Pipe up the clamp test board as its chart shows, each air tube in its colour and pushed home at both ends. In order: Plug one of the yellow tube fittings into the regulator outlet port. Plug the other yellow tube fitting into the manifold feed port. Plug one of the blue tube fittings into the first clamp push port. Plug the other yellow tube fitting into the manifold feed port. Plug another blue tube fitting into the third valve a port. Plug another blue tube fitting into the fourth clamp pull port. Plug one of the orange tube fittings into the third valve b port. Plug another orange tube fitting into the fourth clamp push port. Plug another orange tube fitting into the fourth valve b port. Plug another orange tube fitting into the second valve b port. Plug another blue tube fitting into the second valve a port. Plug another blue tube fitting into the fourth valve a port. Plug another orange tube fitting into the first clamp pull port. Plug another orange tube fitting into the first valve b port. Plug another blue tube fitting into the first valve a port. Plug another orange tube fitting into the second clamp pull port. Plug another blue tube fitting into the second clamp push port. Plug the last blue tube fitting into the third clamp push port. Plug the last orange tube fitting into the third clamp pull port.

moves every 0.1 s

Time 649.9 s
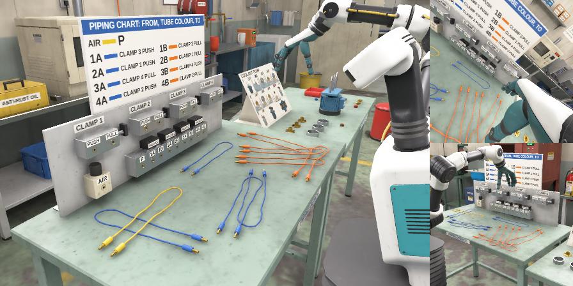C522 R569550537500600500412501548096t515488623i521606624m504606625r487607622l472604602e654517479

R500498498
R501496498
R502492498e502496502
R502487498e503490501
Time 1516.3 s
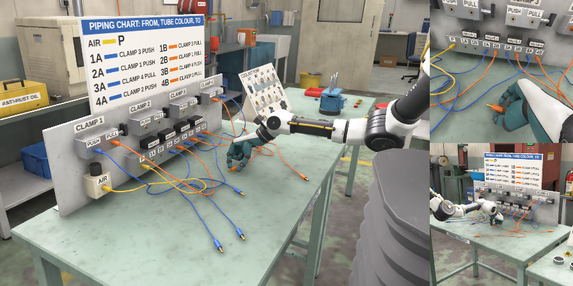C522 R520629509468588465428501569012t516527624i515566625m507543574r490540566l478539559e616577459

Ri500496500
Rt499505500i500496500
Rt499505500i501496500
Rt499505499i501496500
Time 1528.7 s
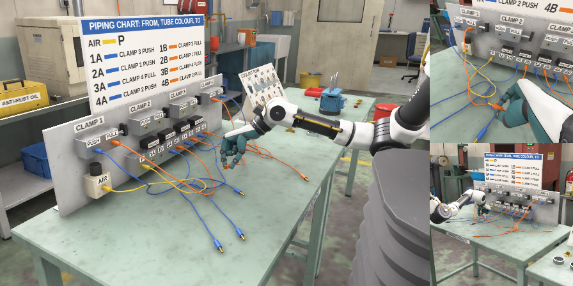C522 R513614482475588460415500552000t516536624i516558625m507545563r490543556l478542551e618582453

R496496503500517500500
R496496503501516500500
R496497504500516500500
R496497504500516500500
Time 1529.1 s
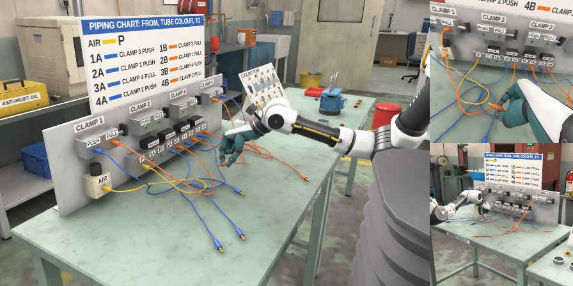C522 R511613485466588467432500573000t516536624i516558625m507545563r490543556l478542551e616585447

R496497503500517500500
R495497502500517500500
R494497502501516500500
R494496503501516500500
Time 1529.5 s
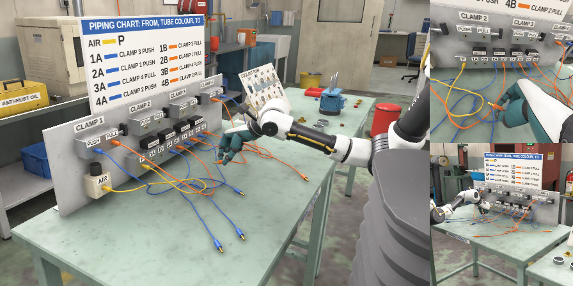C522 R509612487459588476451500587000t516536624i516558625m507545563r490543556l478542551e611588440

R494496503500516499500
R494497503500517499500
R493498503500517500500
R493498503500516500500t503511496
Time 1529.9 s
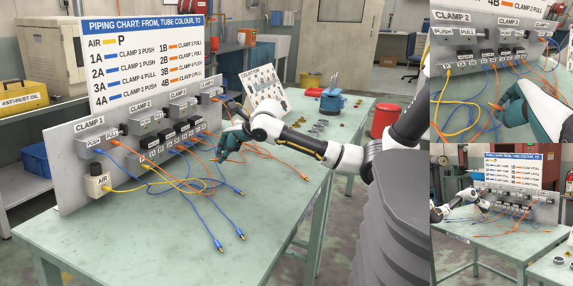C522 R506611489455588486472501596000t516536624i516558625m507545563r490543556l478542551e603589433

R492497503501516500500
R491498502501516500500
R489498502500516500500
R489497502500515500500
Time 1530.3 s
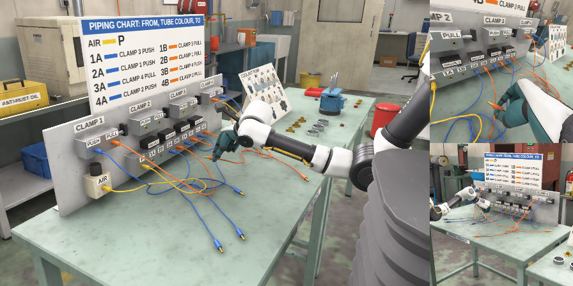C522 R502611491453588497495501600000t517536624i516558625m507545563r490543556l478542551e594589428

R490497501500513500500
R491498500500510500500
R494498500501508499500t501510497
R497498499
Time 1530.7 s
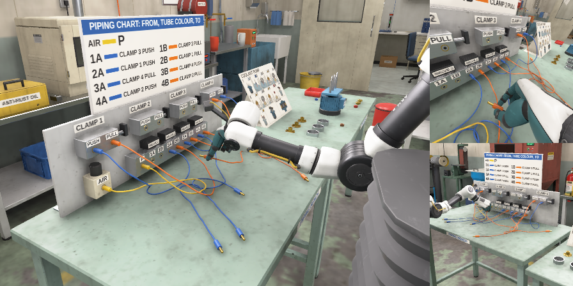C522 R498611492453588504511501599000t517536624i516558625m507545563r490543556l478542551e587586426

hold
hold
R501498500
R502498501 B500500501
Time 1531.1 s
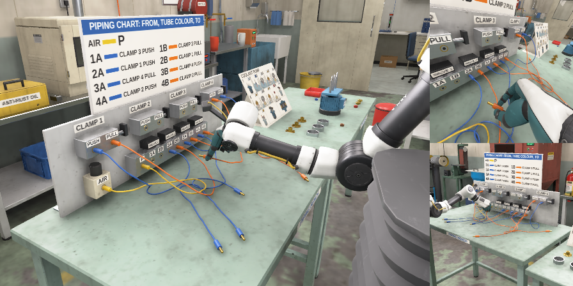C522 R498611492454588505512500599000t517536624i516558625m507545563r490543556l478542551e586586425

R505499502500501500500 B501500503
R508499503500502500500 B502501506
R510498506500502500500 B502501508
R512498507500502500500 B502501510
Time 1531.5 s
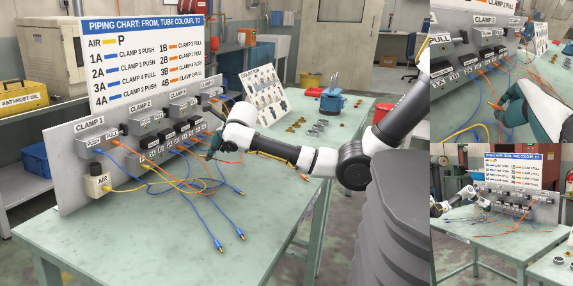C522 R498611492453588505512500599000t517536624i516558625m507545563r490543556l478542551e586587426

R516498509500503500500 B503501513
R519498511500503500500 B503501515
R520498512500503500500 B503502516
R523498514500504500500 B504502518
